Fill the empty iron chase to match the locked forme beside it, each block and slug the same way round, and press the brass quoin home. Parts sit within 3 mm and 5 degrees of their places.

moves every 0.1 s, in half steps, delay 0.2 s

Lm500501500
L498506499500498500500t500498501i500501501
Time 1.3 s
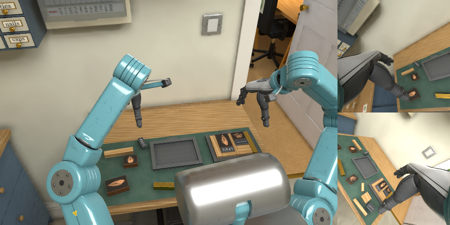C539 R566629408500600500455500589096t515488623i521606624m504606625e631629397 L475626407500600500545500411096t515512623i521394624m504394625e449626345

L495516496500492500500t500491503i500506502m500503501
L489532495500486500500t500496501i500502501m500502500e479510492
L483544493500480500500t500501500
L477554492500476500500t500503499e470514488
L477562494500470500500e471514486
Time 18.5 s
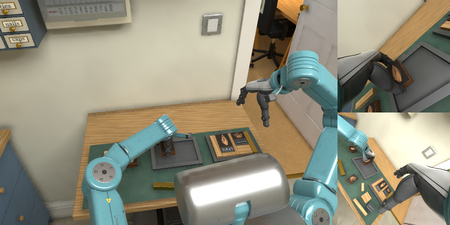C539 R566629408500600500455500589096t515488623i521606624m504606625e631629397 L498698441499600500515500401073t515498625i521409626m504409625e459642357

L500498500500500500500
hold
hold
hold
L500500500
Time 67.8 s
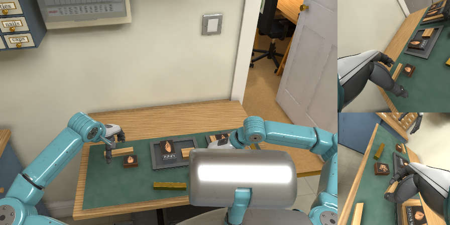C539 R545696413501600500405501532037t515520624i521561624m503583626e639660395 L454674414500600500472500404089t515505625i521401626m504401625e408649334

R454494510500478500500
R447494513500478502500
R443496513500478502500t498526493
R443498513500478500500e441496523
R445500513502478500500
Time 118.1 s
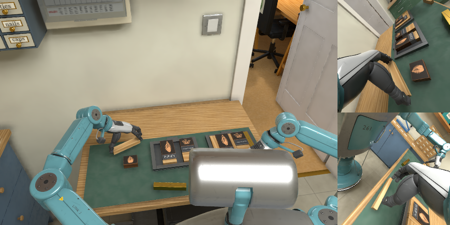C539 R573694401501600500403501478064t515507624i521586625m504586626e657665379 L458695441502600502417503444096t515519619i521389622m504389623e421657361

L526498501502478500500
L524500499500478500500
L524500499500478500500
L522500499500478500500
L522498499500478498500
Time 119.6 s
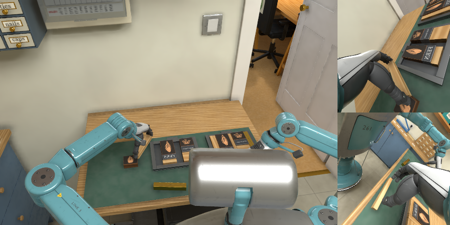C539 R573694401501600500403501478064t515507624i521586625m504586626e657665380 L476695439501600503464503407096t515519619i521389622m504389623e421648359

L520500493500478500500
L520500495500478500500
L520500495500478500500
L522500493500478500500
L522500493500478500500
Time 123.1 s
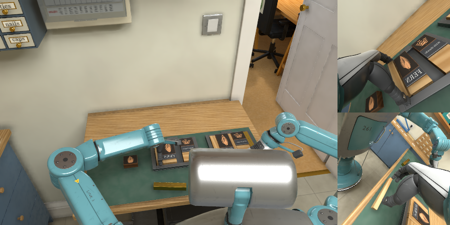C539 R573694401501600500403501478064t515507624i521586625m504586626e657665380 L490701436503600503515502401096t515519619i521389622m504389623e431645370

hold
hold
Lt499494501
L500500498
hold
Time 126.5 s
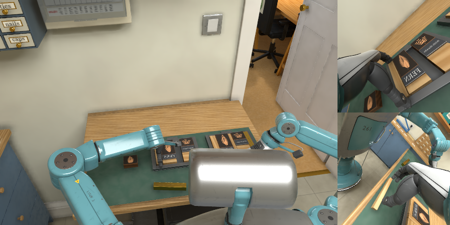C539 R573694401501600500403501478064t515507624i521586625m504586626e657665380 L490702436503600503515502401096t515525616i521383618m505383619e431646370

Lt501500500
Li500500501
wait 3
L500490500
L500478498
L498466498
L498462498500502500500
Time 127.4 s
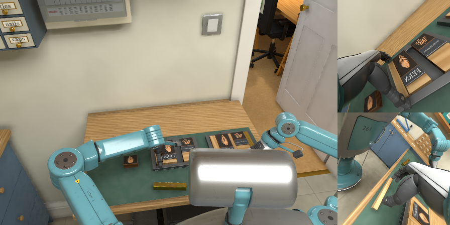C539 R573694401501600500403501478064t515507624i521586625m504586626e657665380 L490702436503600502515502401096t515525616i521382617m505381618e431646370

L488458493500506502500
L475458483498510504500
L459460476498514504500
L450464470498514504500
L448468469498514504500
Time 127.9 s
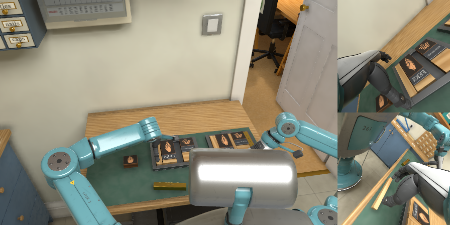C539 R573694401501600500403500478064t515507624i521586625m504586626e657665380 L488692434502600502511502401096t515525616i521382617m505381617e429642366

L450470468498514502500e465492450
L452472468498512502500
L452474468498512500500
L452476470498512500500
L452478470500512500500
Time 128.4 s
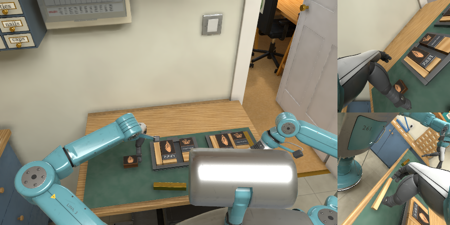C539 R573693401500600500403500478064t515507624i521586625m504586626e657665379 L474683426500600501499501400096t515525616i521382617m505381617e419641353

L452478468500512500500
L450480466500512500500
L450480466498512500500
L450482466498510502500
L454486468500510502500
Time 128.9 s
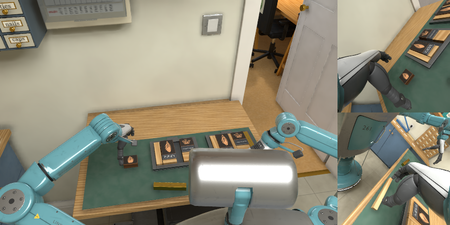C539 R573694401500600500403500478064t515507624i521586625m504586626e657665379 L462677418500600501487501401096t515525616i521382617m505381617e411644339

L461490472500510500500
L469494478
L479496483498504500500
L490498493
hold
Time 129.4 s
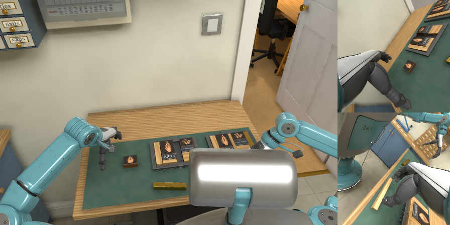C539 R573694401501600500403500478064t515507624i521586625m504586626e657665379 L450674410500600501479501402096t515525616i521382617m505381617e407649329

L500500500500500500500
hold
hold
Rt500495500i500507499m500503499
Rt499481498i500522494m500515497
Rt499470492i500535487m500528492
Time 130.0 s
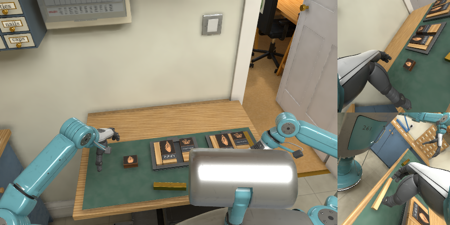C539 R573694401501600500403501478064t515507624i521586625m504586626e657665379 L449673409500600501477501403096t515525616i521382617m505381617e406649327

Rt501465484i500533485m501536486
Rt500476486i500521488m501525488
Rt499486489i500510493m500514492
Rt500494494m500507495
hold
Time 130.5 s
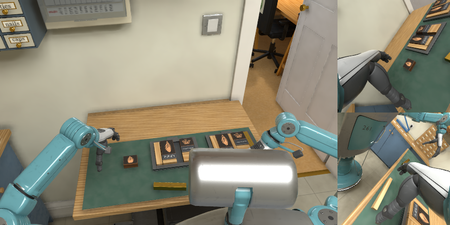C539 R573694401501600500403501478096t515469612i521626610m504623613e657665379 L449673409500600501478501403096t515525616i521382617m505381617e406649327

Rt501504503i500497503m500498503
R500504500t501511508i500491507m500491508
R500506500t500510508i500492506m500494505
R500510500t500505503i500496502m500499500
R500512500t500496498i500499501m500498502
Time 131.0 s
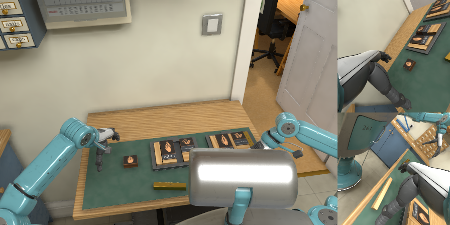C539 R573694401501600500403501478096t515468610i521626611m504626613e657665379 L449673409500600501477501403096t515525616i521382617m505381617e406649327

R500512500t500498499i500497503m500495504
R498510500500500502500t500500501i500497503m500495504
R498510498t500503502i500496503
R500512498t500504502
R500512500t500504502m500499500
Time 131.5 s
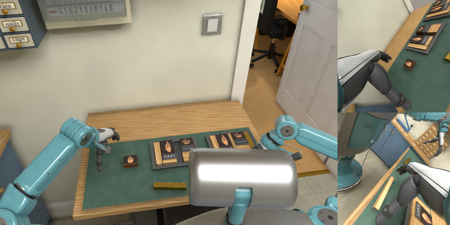C539 R573697401500600500403500478096t515471613i521619616m504619618e657666379 L449673409500600501477501403096t515525616i521382617m505381617e406649327

R500512500t500509504i500493503m500495501
R500512500t500501500i501500500m500499500
R500512500i500502499m500501500
R498512500500500502500t500497499
R498512500
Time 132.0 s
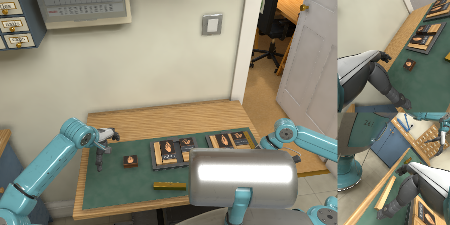C539 R573700400500600500403500478096t515479617i521614619m504615619e658667378 L449673409500600501477501403096t515525616i521382617m505381617e406649327

R500512498
R500510498
R500510500
R500512500
R500512500
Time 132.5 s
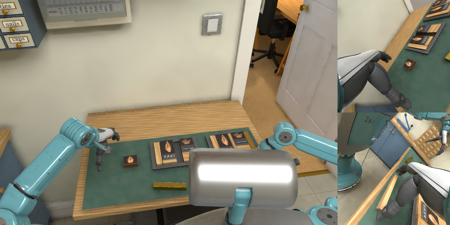C539 R572703400499600500403499478096t515476616i521617617m504618618e658668378 L449673409500600501478501403096t515525616i521382617m505381617e406649327

R500510500500500502500
R500506500
hold
hold
Rt500501501i500498501m500499501
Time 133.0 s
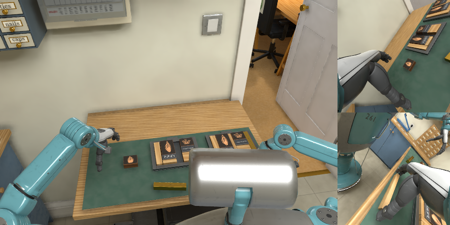C539 R572705400498600500403498478096t515476616i521618617m504618618e659669377 L449673409500600501477501403096t515525616i521382617m505381617e406649327

Rt500505503i500495503m500495503
Rm500495503
Ri500496503m500495503
Rt500499500m500496503
Rt500501500i500499500m500500499
R500502500t500505501i500497500m500500499
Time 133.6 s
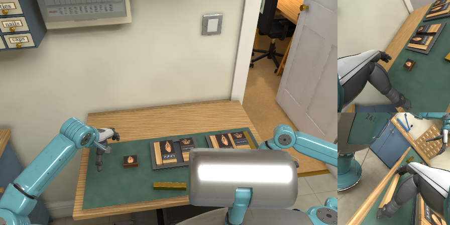C539 R572705400498600500403498478096t515480619i521613620m504613622e659669377 L449673409500600501478501403096t515525616i521382617m505381617e406649327

Rt500508502m500500499
Rt500506502i500495502m500496501
Rt500505502m500494502
Rt500503501
Rt500504501m501493502
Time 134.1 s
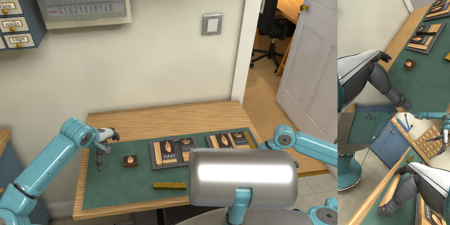C539 R572706400498600500403498478096t515483620i521609621m504614621e659669377 L449673409500600501478501403096t515525616i521382617m505381617e406649327

hold
Rt499504501m501492502
Ri499500500
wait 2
R500498500
R500496500
R500492500
R500488500
R500488500
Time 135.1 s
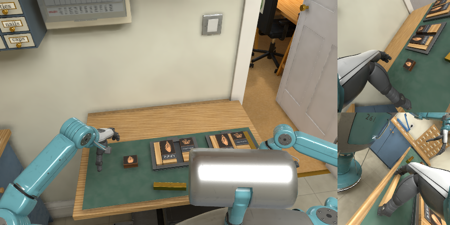C539 R572705400498600500403498478096t516484620i521608622m504614621e659669377 L449673409500600501478501403096t515525616i521382617m505381617e406649327

R500492502
hold
Rt498503500
hold
hold
hold
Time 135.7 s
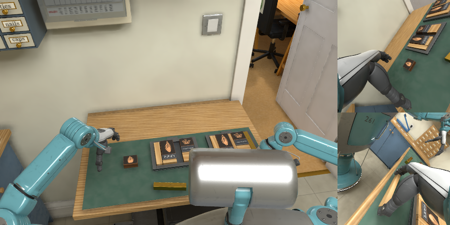C539 R572703400498600500403498478096t515484620i521608622m504614621e658669377 L449673409500600501478501403096t515525616i521382617m505381617e406649327

R496494500
R490486501500502500500
R482480501500506500500
R478476501500508500500
R472480503500514500500
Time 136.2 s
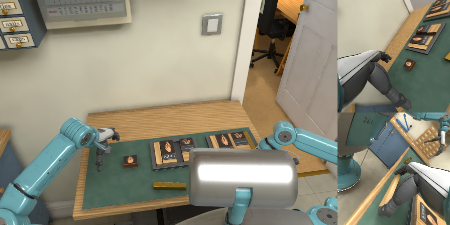C539 R571701400498600500402498479096t515484620i521607622m504614621e658668378 L449673409500600501478501403096t515525616i521382617m505381617e406649327

R470488508500518500500t498503501m502491502
R468494508500520500500
R468494508500522500500
R466494508500524502500
R466496508500524502500
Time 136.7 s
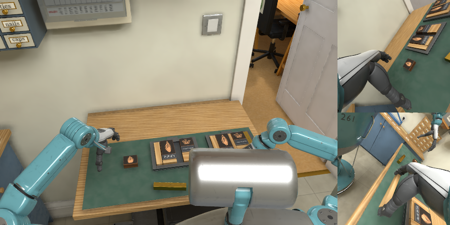C539 R563697402498600500400498493096t514484620i521607622m505614621e654667383 L449673409499600501478501403096t515525616i521382617m505381617e406649327

R466496510500524500500e481488519
R467496512500522500500
R469496512502522500500
R469498512502524500500
R467498512500524500500
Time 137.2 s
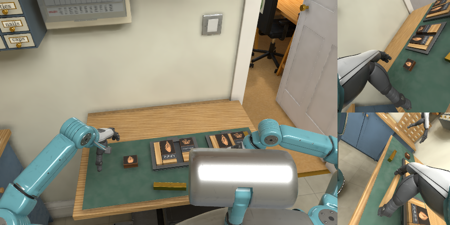C539 R554696405498600500401498515096t514484620i521607622m505614621e648665388 L449673409499600501478501403096t515525616i521382617m505381617e406649327

R467498514500524502500
R467498516500522502500t500503501i499501500m500491502
R469498514500522500500
R469498514502524500500
R469500516502524500500
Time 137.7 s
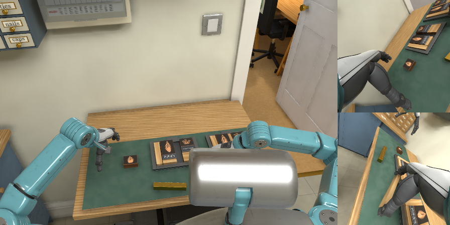C539 R546696408498600500407498536096t515484620i521608622m504614622e641664394 L449673409499600501478501403096t515525616i521382617m505381617e406649327

R469500518500522500500
R469500518500522500500
R471500518500524500500
R471500520502524500500
R471500520502522500500e463488516
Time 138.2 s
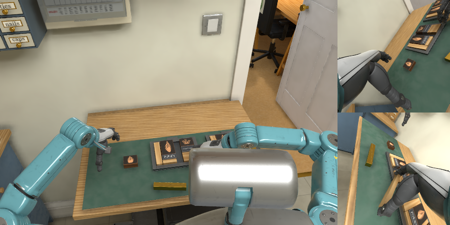C539 R537696413499600501417498555096t515484620i521608622m504614622e631662400 L449673409499600501478501403096t515525616i521382617m505381617e406649327

R471500520500522500500
R471500520500524500500
R471500520500524500500
R471500520500522502500
R471500522502522502500
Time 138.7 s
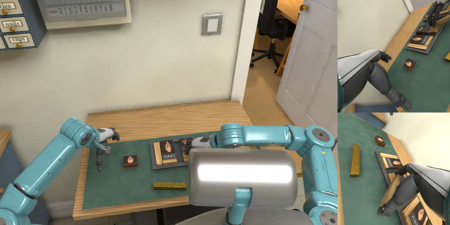C539 R530696418499600501431499572096t515484620i521608622m504614622e621660404 L449673409499600501478501403096t515525616i521382617m505381617e406649327

R471500524502524500500
R471500523500524500500
R473502523500522500500t498503501
R473502525502522500500
R473500527502524500500
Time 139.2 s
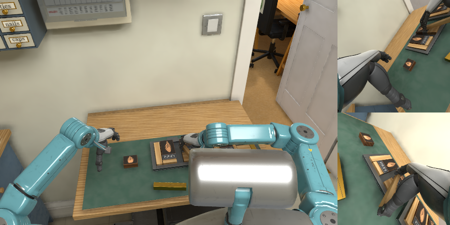C539 R522696424499600501448498585096t515484620i521608622m504614622e610659406 L449673409499600501478501403096t515525616i521382617m505381617e406649327

R473500527500524500500
R475500529500522500500
R475502529502522500500e458490498
R477506527502520500500
R479508525502518500500
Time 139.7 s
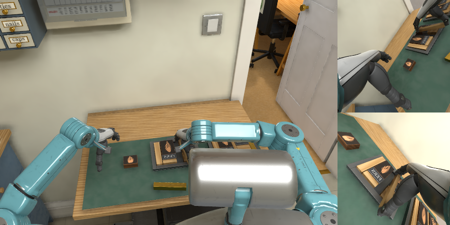C539 R515696432500600502467498594096t515484620i521608622m504614622e598658407 L449673409499600501478501403096t515525616i521382617m505381617e406649327

R483510521500514500500
R489508515500510500500
hold
R498500502
hold
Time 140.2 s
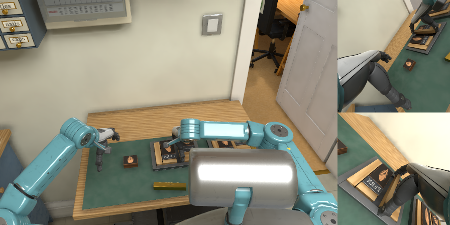C539 R511698437500600502480498598096t515484620i521608622m504614622e589658406 L449673409499600501478501403096t515525616i521382617m505381617e406649327

hold
R500500500
R500502502502502500500
R500504502
R500506502500504500500
R500506502498504500500
R500506502
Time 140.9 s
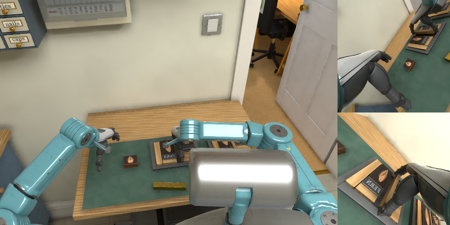C539 R511698438500600503481497598096t515484620i521608622m504614622e589658406 L449673409500600501478501403096t515525616i521382617m505381617e406649327

R500504502
R500504502
R500504500
R500504500
R500504500
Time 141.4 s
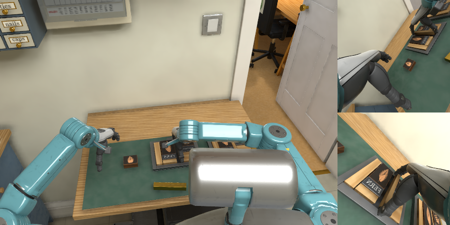C539 R511700438500600502482498598096t515484620i521608622m504614622e588659406 L449673409500600501478501403096t515525616i521382617m505381617e406649327

R500504500
R500504500
R500504500
R500504500
R500504500
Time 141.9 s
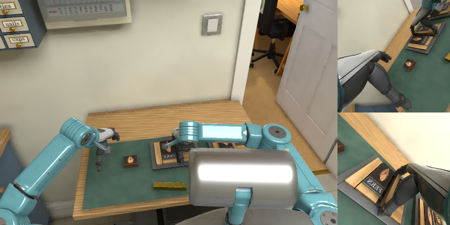C539 R511701438500600502482498598096t515484620i521608622m504614622e588660406 L449673409500600501478501403096t515525616i521382617m505381617e406649327

R500504500
R500504500
R500504500
R500504500
R500506500
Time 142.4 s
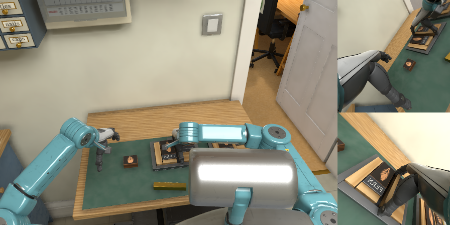C539 R511702438500600502482498598096t515484620i521608622m504614622e588660406 L449673409500600501477501403096t515525616i521382617m505381617e406649327

hold
R500504500
hold
R500500500
hold
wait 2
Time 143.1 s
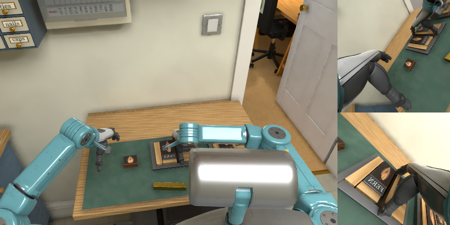C539 R511703438500600502482498598096t515484620i521608622m504614622e589661406 L449673409500600501478501403096t515525616i521382617m505381617e406649327

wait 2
Rt498503500m501492502
Rt499501500m500497501
Rt500499500m500501500
Ri500501499m500501499
Rt500498499i500502499m500501499
Rt500497498i500504498m500502498
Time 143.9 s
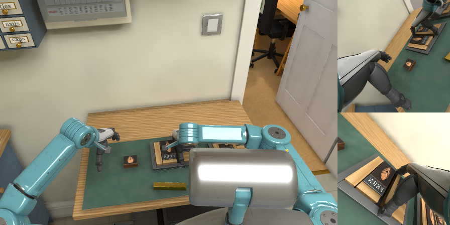C539 R511703438500600502482498598096t515483620i521608622m503615621e589661406 L449673409500600501478501403096t515525616i521382617m505381617e406649327

Rt501496498i500505497m500504497
Rt501495497i500507496
Rt501496498
Rt499497498i501504498m501500499
Rt500499499
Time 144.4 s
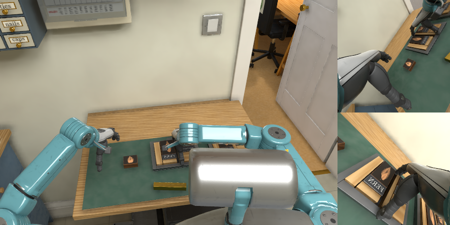C539 R511703438500600502482498598096t515477617i521615618m503619618e589661406 L449673409500600501478501403096t515525616i521382617m505381617e406649327

hold
hold
R500490500
R500478500i500501500
R498472500500498500500
R498472500500492500500
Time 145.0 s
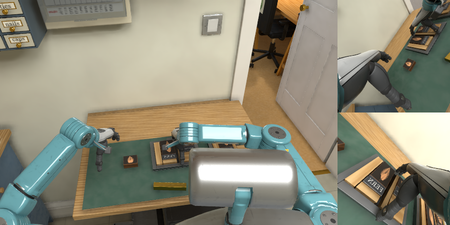C539 R511702438500600502482498598096t516476616i521618617m504619617e589660406 L449673409500600501478501403096t515525616i521382617m505381617e406649327

R498476494500482500500
R497484486500474500500
R495490476500468500500
R492492468498468500500
R492494462498468500500
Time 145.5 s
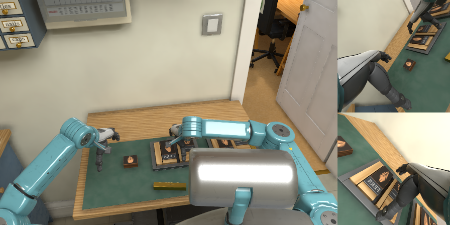C539 R510696436500600503468498595096t516476616i521619617m504619617e591658407 L449673409500600501477501403096t515525616i521382617m505381617e406649327

R492494458498468500500
R492496456498468498500
R490496454500468498500e510496499
R490498456500468500500
R492498458498468500500
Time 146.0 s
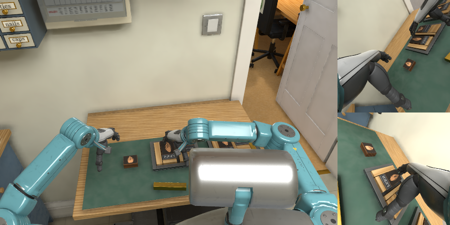C539 R508694426500600501441499581096t516476616i521619617m504619617e595659407 L449673409500600501477501403096t515525616i521382617m505381617e406649327

R492500462498468500500
R492500464498468500500
R492500464500466500500
R494502464500468500500
R492502464500468502500
